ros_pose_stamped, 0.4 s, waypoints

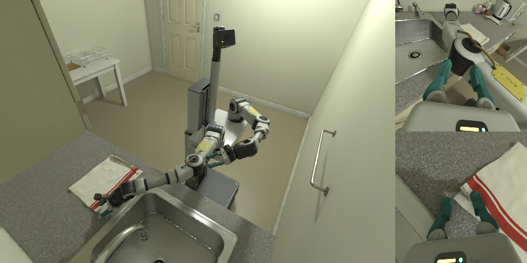R -186 -808 936, -57 -46 -68, -80 50 33, 34. L 156 -418 1112, -72 -60 -35, -65 76 4, 36. Camera 415 -995 1837, -38 66 -65, 85 53 3
right_pose: {position: {x: -0.1856, y: -0.8084, z: 0.9365}, orientation: {x: 0.500, y: -0.769, z: 0.043, w: 0.397}}
right_gripper: {position: 0.0340}
left_pose: {position: {x: 0.1561, y: -0.4177, z: 1.1125}, orientation: {x: 0.295, y: -0.766, z: 0.185, w: 0.541}}
left_gripper: {position: 0.0357}

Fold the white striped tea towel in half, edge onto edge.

right_pose: {position: {x: -0.1999, y: -0.8071, z: 0.9309}, orientation: {x: 0.499, y: -0.769, z: 0.044, w: 0.396}}
left_pose: {position: {x: 0.1573, y: -0.4167, z: 1.1127}, orientation: {x: 0.295, y: -0.766, z: 0.185, w: 0.541}}
